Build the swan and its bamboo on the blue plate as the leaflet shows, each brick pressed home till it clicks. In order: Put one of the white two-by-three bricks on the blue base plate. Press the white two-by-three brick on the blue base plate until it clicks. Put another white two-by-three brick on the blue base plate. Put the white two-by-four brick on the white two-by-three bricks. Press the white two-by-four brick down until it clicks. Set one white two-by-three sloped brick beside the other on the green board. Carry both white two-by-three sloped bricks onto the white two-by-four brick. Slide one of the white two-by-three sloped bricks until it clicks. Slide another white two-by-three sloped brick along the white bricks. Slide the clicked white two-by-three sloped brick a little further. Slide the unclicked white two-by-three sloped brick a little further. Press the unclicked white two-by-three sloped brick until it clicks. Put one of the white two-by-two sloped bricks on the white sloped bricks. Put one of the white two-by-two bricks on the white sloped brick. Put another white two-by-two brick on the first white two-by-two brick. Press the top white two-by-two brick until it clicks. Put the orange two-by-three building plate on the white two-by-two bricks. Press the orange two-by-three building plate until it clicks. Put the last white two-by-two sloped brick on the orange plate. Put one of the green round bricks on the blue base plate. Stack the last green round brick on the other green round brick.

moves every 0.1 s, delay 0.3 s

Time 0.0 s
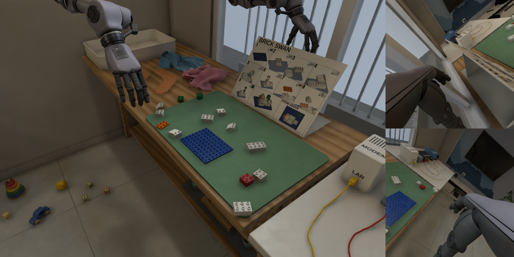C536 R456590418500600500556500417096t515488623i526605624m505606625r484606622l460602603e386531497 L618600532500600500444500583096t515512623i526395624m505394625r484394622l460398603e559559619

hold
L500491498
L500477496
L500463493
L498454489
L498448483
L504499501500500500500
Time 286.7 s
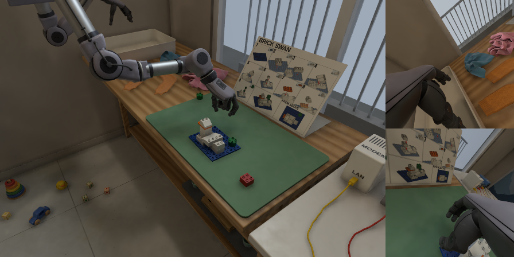C536 R528637469500600500594500465044t515517624i523576625m505576625r489540566l473537559e427584450 L401592624500600500418500443096t515512623i526395624m505394625r484394622l460398603e335592567

R480502549501481501500
R481503548500482501500
R482504547500484500500
R481505546501485500500
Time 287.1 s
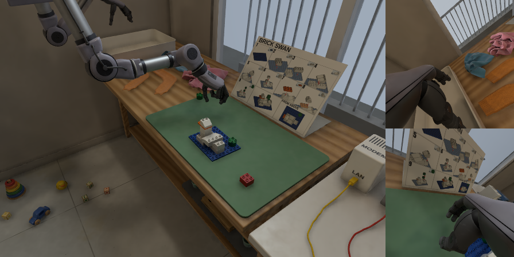C536 R520637490500600500600500492044t515517624i523576625m505576625r489540566l473537559e420588460 L401592624500600500418500443096t515512623i526395624m505394625r484394622l460398603e335592567

R480508543501486500500
R482510539501488500500
R486509530500491500500
R490506520500494500500
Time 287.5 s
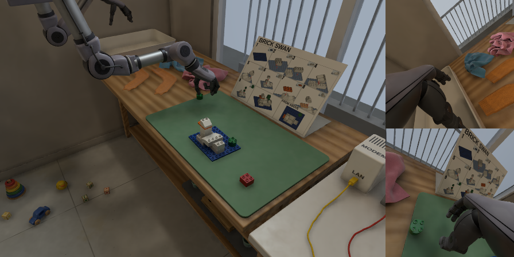C536 R512640510500600500599500515044t515517624i523576625m505576625r489540566l473537559e414590472 L401592624500600500418500443096t515512623i526395624m505394625r484394622l460398603e335592567

R495503510
R498502503
hold
hold
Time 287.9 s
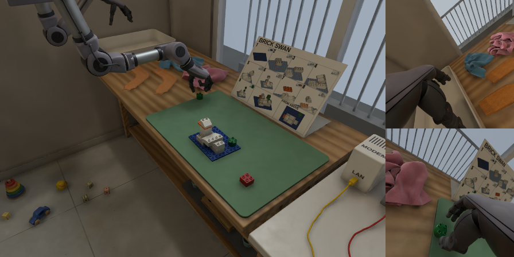C536 R507642519500600500597500524044t515517624i523576625m505576625r489540566l473537559e411590478 L401592624500600500418500443096t515512623i526395624m505394625r484394622l460398603e335592567

R500500500500499500500
hold
hold
R501504499
R501508498
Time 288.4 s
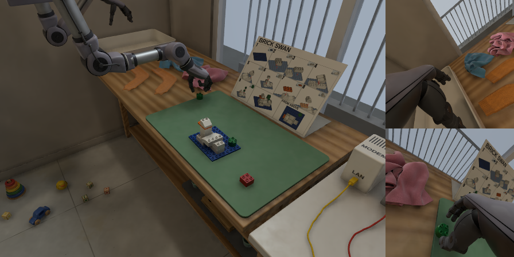C536 R507643519500600500597500525044t515517624i523576625m505576625r489540566l473537559e411590478 L401592624500600500418500443096t515512623i526395624m505394625r484394622l460398603e334592567

R501512498500501500500
R501514499
R500513500
R500511500
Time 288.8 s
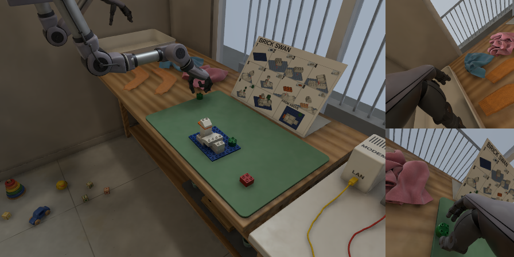C536 R508645519500600500597500525044t515517624i523576625m505576625r489540566l473537559e411590478 L401592624500600500418500443096t515512623i526395624m505394625r484394622l460398603e334592567

R500506500
hold
hold
Rt500503500i500497500m500497500
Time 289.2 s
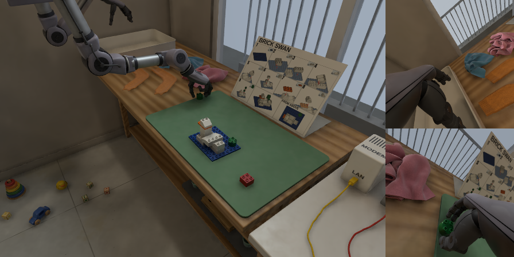C536 R508650519500600500597500524044t515517624i523576625m505576625r489540566l473537559e412590478 L401592624500600500418500443096t515512623i526395624m505394625r484394622l460398603e335592567

Rt500504500i500495500m500496500
Rm500496500
Rt500503500i500495500m500496500
Rt500503500i500495500m500496500
Ri500495500m500496500
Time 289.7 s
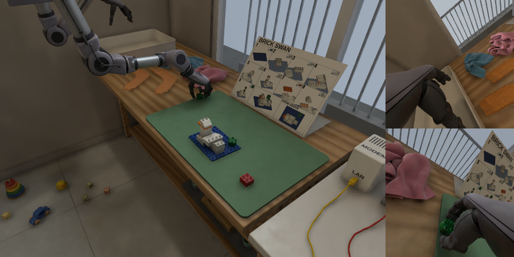C536 R508650519500600500597500524038t515520624i523573625m505573625r489540566l473537559e412590478 L401592624500600500418500443096t515512623i526395624m505394625r484394622l460398603e335592567

Rt500503500i500495500m500496500
Rt500503500i500495500m500496500
Rt500500501i500499500m500496500
Rt500498500m500496500
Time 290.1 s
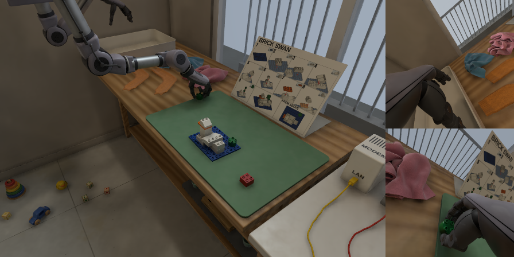C536 R508650519500600500597500524030t515523624i522567625m505568625r489540566l473537559e412590478 L401592624500600500418500443096t515512623i526395624m505394625r484394622l460398603e335592567

Rt500501500i500498499m500501500
Rt501510498i500494499m500498499r500500499
Rt501518496i499491498m500495498r500500497l500500497
Rt501517496m500493497
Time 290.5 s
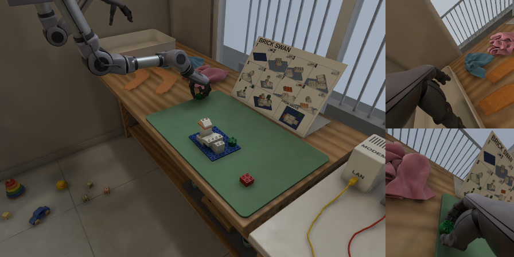C536 R508650519500600500597500524028t515522624i522566625m505564625r489540566l473537559e412590478 L401592624500600500418500443096t515512623i526395624m505394625r484394622l460398603e334592567

Rt501516496i499490497m500493497r500500497
R501496500t502516496m500492497r500500497l500500498
R501488499t502517496l500500498
R503482496i499490497r500500497l500500498
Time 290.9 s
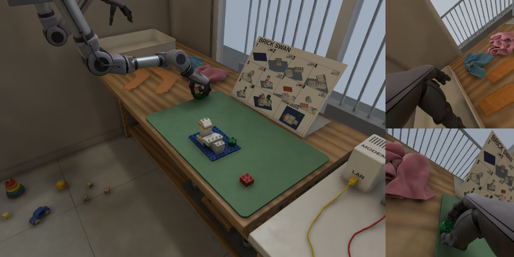C536 R508650519500600500597500524025t515525624i522565625m505564625r489540563l473537556e412590478 L401592624500600500418500443096t515512623i526395624m505394625r484394622l460398603e334592567

R505480491t502518495r500501497l500501498
R510482480l500501498
R516484466t502519495i499489497r500501498l500501498
R519486456m500492497r500501498l500501498
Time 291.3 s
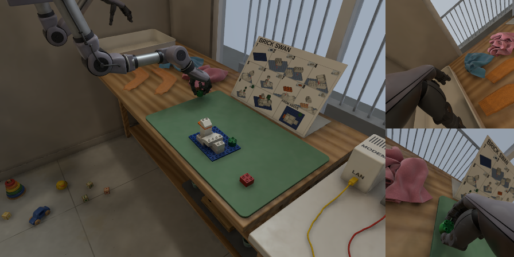C536 R509644517500600500597500524025t515525624i522565625m505564625r489540559l473538554e412590476 L401592625500600500418500443096t515512623i526395624m505394625r484394622l460398603e334592567

R519490454t502519495
R518494456t503520495r500501499l500501499
R518495459i499488497m500491497r500501499l500501499
R518496458
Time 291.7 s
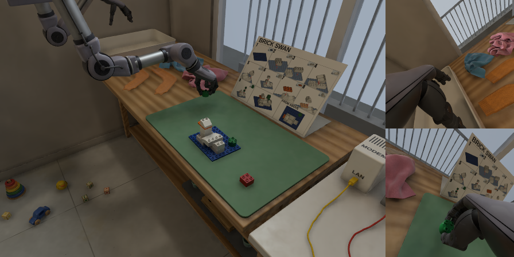C536 R516638500500600500597500524024t515525624i522565625m505564625r488542557l472539552e418589461 L402592624500600500418500443096t515512623i526395624m505394625r484394622l460398603e334592568

R517497457t502521494i499487496
R516497458501501500500
R516497458t502522493m500491496
R515498458
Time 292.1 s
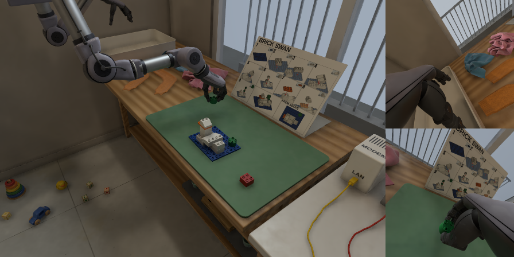C536 R524636482500600500597500524024t515525624i522565626m505564625r488543556l472540551e424584445 L401592624500600500418500443096t515512623i526395624m505394625r484394622l460398603e334592568

R515498456
R514498456
R513499458
R511500458
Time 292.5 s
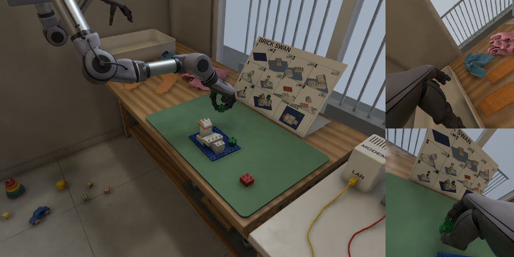C536 R530635464500600501597500524024t515525624i522565626m505564625r488543556l472540551e430576431 L401592624500600500418500443096t515512623i526395624m505394625r484394622l460398603e334592568

R509500456
R506503459
R504508462
R502512471
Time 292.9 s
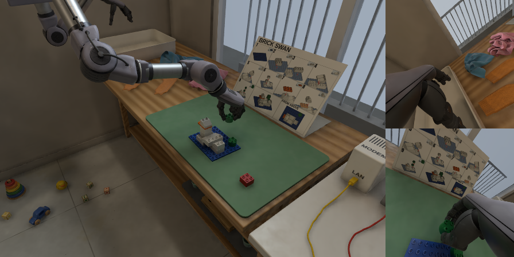C536 R535635445500600501597500524024t515525624i522565626m505564625r488543556l472540551e433568422 L401592624500600500418500443096t515512623i526395624m505394625r484394622l460398603e334592568

R501513481
R500510490
R500505497
hold
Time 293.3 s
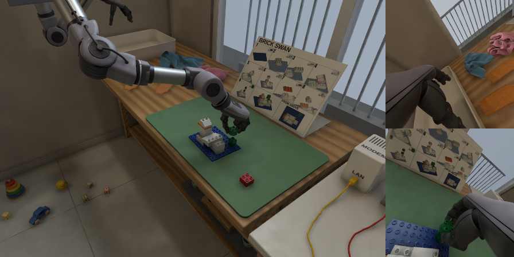C536 R536639432500600501597500524024t515525624i522565626m505564625r488543556l472540551e435565419 L401592624500600500418500443096t515512623i526395624m505394625r484394622l460398603e334592567

hold
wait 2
R500501499501500500500
R499502499
R499503498502500499500
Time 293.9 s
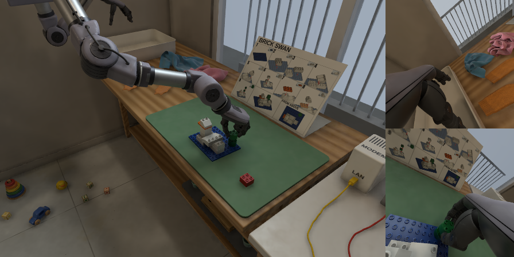C536 R536640431500600501597500524024t515525624i522565626m505564625r488543556l472540551e436565420 L401592624500600500418500443096t515512623i526395624m505394625r484394622l460398603e335592567

R499504499503500499500
R500504499
R501504500
R500504500
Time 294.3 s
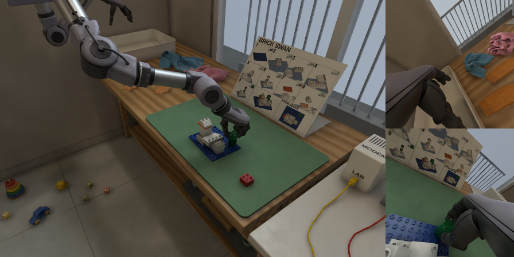C536 R536642431501600503597498524024t515525624i522565626m505564625r488543556l472540551e436565420 L401592624500600500418500443096t515512623i526395624m505394625r484394622l460398603e335592567

R500503500
hold
R499502500
hold
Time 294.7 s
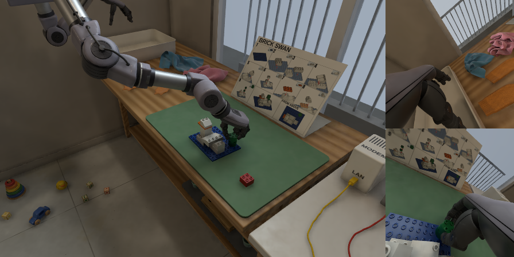C536 R536643431501600504597498524024t515525624i522565626m505563625r488543556l472540551e436566421 L401592624500600500418500443096t515512623i526395624m505394625r484394622l460398603e335592567

hold
Rt504534487i498481493m500486494r500500501
Rt506542481i498476490m500482492
R499503500t506543480m500481491
R499504500t506544480i498475490m500480491
R499505500i498475489r500500499
R498506500
R498507500
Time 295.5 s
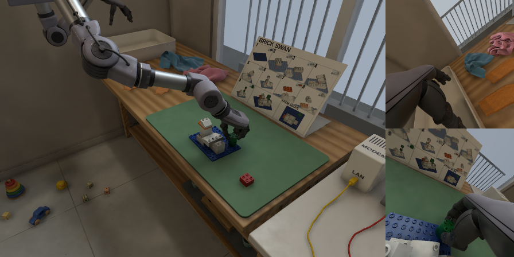C536 R536643431501600504597498524023t515526624i522564625m505563624r488543556l472540551e436566421 L401592624500600500418500443096t515512623i526395624m505394625r484394622l460398603e334592567

R498507500
R498507500
R498508500
R497509499
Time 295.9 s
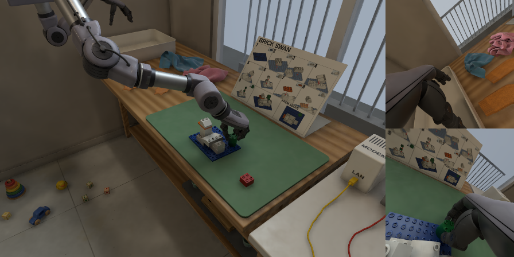C536 R536644431501600504597498524023t515525624i522563625m505562625r488543556l472540551e436566421 L402592624500600500418500443096t515512623i526395624m505394625r484394622l460398603e334592567

R497510499t506545479i498477491m500481490
hold
hold
hold
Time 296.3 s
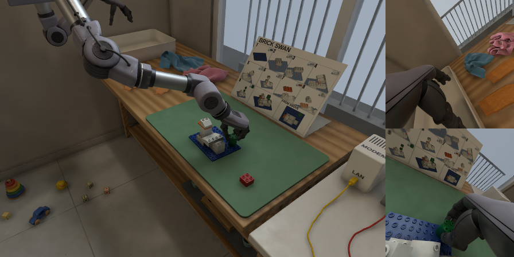C536 R536644431501600504597498524023t515525624i522563625m505562624r488543556l472540551e436566422 L402592624500600500418500443096t515512623i526395624m505394625r484394622l460398603e334592567

hold
R497507499
R497504499
R497502499
R498500499
hold
R499500499
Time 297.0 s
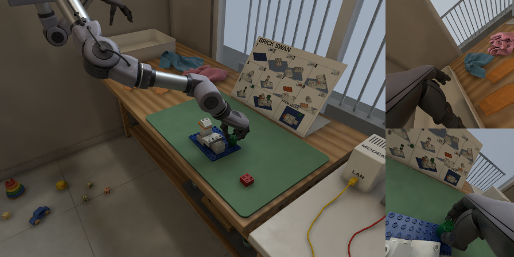C536 R536644431501600504597498524023t515525624i522564625m505562624r488543556l472540551e436566421 L402592624500600500418500443096t515512623i526395624m505394625r484394622l460398603e335592567

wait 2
Rt504534487i498481493m500484493
Rt501512497i499493498m500494498
Rt500499500i500501500m500501500
hold
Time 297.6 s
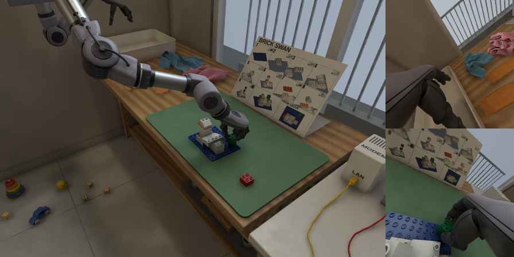C536 R536644431501600504597498523024t515525624i522564626m505563625r488543556l472540551e436566421 L401592624500600500418500443096t515512623i526395624m505394625r484394622l460398603e335592567

Ri500501500m500501500
Rt500500499i500501500m500501500
Rt500498500i500502500m500503500
Rt500495500i501507500m500507500r500499503l500499502
Rt500493500i501510499m500511500r500499505l501498505
Rt500495500i501508499r500499506l501497506
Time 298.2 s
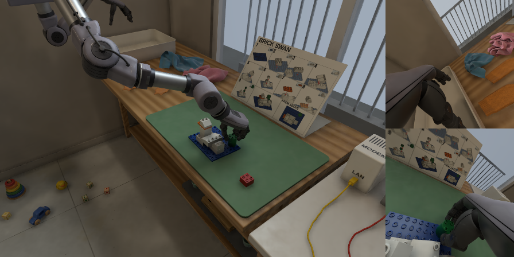C536 R535644430501600504597498523029t515522624i522567626m505566625r488543556l472540551e436566421 L401592624500600500418500443096t515512623i526395624m505394625r484394622l460398603e335592567

Rt500498500i500504500m500505500r500499506l500498505
Rt500501500r500499505l500500504
Rr500499504
hold
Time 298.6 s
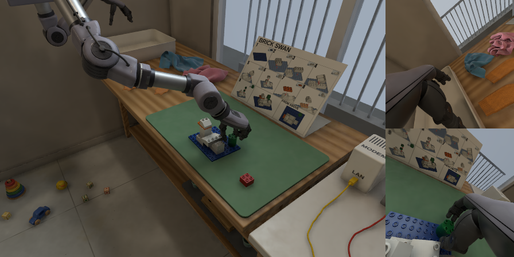C536 R535644431501600504597498524045t515516624i523576625m505576625r488541562l473537557e436566421 L401592624500600500418500443096t515512623i526395624m505394625r484394622l460398603e335592567

R500499500l500500501
R500496500
R500491500
R500485499
R500482499
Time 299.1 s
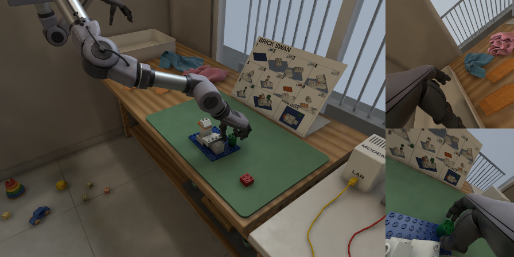C536 R535643431501600504597498524044t515518624i523576626m505576625r489540566l473538559e436565420 L401592624500600500418500443096t515512623i526395624m505394625r484394622l460398603e335592567

R500488499
R500496500
hold
hold
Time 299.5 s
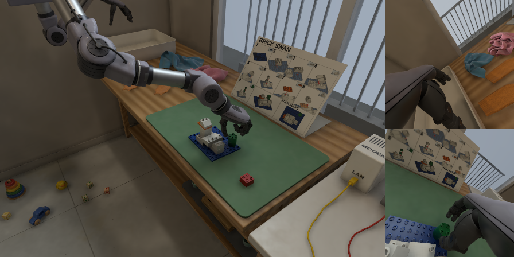C536 R536637430501600504597498524044t515518624i523576626m505576625r489540566l473538559e435562416 L401592624500600500418500443096t515512623i526395624m505394625r484394622l460398603e334592567

R500494500500501500500t500498500i500502500m500502500
R500487501499503501500t500494500i500505500m500505500
R501480502498504501500t500491500i501508500m500509500
R501476502497505501500t500489500i501510500m500510500
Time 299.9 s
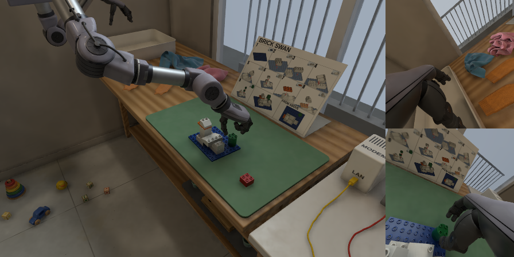C536 R535637430501600504597498523044t515518624i523576626m505576625r489540566l473538559e435562415 L401592624500600500418500443096t515512623i526395624m505394625r484394622l460398603e335592567

R498475501498507501500t500489500i501511500m500511500
R495474501498508500500t500489500i501511500m500511500
R487475501499508500500t500488500i501511500m500511500
R480476502500508500500t500488500i501510500m500511500
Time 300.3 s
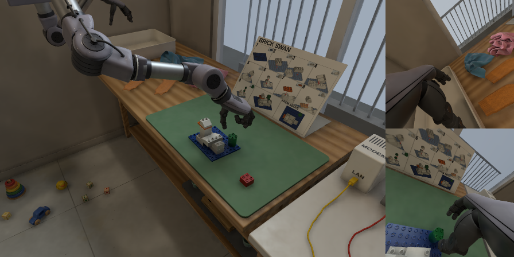C536 R536628431500600501599500517063t515508624i524586626m505586625r489540566l473538559e434556409 L401592624500600500418500443096t515512623i526395624m505394625r484394622l460398603e334592567

R476480501500507500500t500489499i501509499m500511500
R477485500500506500500i501507499m500508500
R483492502501504501500
R492498504
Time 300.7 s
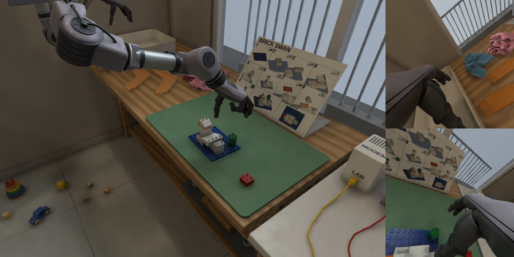C536 R529617431501600499600499505093t515493624i525601626m505600625r489540566l473538559e433540398 L401592624500600500418500443096t515512623i526395624m505394625r484394622l460398603e334592568

hold
hold
hold
hold
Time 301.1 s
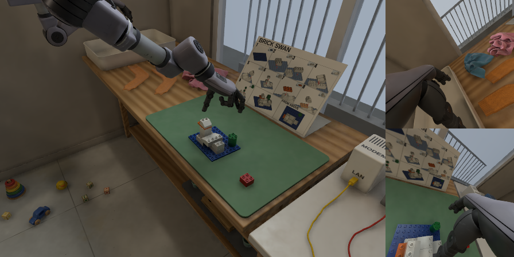C536 R524614432501600499600499500096t515488623i526604625m505606625r489540566l473538559e438524395 L402592624500600500418500443096t515512623i526395624m505394625r484394622l460398603e334592567

hold
R500496500e504491501 L500496500e500496500
R500490500e504484501 L500490500e500490500
R500482500e504476501 L501482500e500483500
